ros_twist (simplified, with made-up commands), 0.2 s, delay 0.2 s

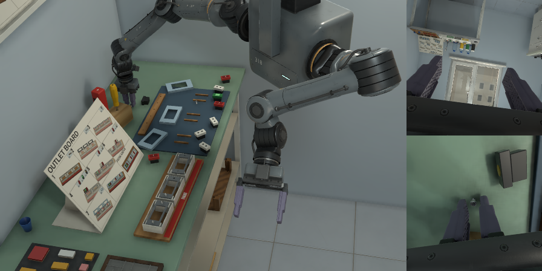R 284 -736 24, 0 0 -100, -65 76 0, 20. L 511 431 420, 66 56 -50, -64 77 0, 94. Base. Camera 1098 1145 1403, -42 -66 -62, -81 58 -7

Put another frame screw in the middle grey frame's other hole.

right_twist: {linear: {x: 0.000, y: 0.000, z: -0.002}, angular: {x: 0.00, y: 0.00, z: 0.00}}
right_gripper: {position: 0.000}
left_twist: {linear: {x: 0.000, y: 0.000, z: 0.000}, angular: {x: 0.00, y: 0.00, z: 0.00}}
left_gripper: {position: 0.094}
cmd_vel: {linear: {x: 0.000, y: 0.000}, angular: {z: 0.00}}
